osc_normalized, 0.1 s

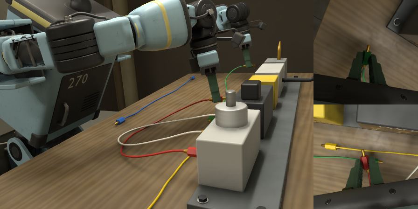R 589 -66 62, 16 6 -98, 35 -94 0, 14. L 577 438 63, 16 5 -98, 29 -96 0, 14. Base. Camera 804 -784 263, -46 84 -27, 89 45 -9

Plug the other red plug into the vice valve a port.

[0.013, -0.055, -0.005, 0.001, -0.001, -0.085, 0.99, 0.018, -0.079, -0.002, 0.000, -0.001, -0.092, 1.00, 0.000, 0.000, 0.000]
